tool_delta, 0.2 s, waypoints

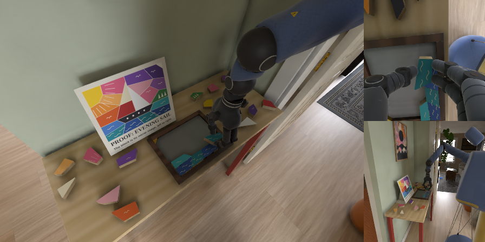R 169 558 360, -1 100 -1, 47 0 -88, 24, tips 0 -23 176, 15 23 178, -15 24 178. Base. Camera 629, 5 80 60, 100 -7 0

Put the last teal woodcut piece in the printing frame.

R519501507500500489486t500507498i500494498m500494498 B500500500
